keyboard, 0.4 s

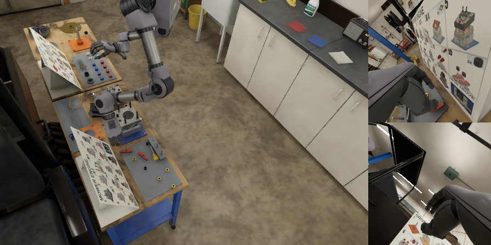R -470 1039 1315, -77 33 -55, -18 -93 -31, 30, tips 15 24 125, 22 69 125, 5 70 125, -13 69 122, -33 70 109. L -269 1144 749, 10 100 0, -35 3 94, 14, tips 15 -26 124, 22 -66 126, 5 -44 74, -11 -40 66, -27 -38 60. Base. Camera 1256, 7 78 62, 100 -9 0

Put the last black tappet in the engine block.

L> a17 f43 w15 i4 q11 l9
